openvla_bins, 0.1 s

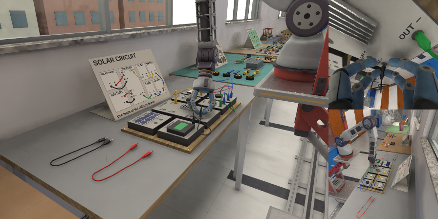R 154 11 1009, -14 98 -11, 99 14 0, 22, tips 18 -20 131, 18 18 128, -18 9 144, -18 -13 146. Base. Camera 451, -1 -93 -37

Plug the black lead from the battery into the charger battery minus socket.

128 129 128 128 128 128 45 128 128 128 128 128 128 128 128 128 128 128 128 128 128 128
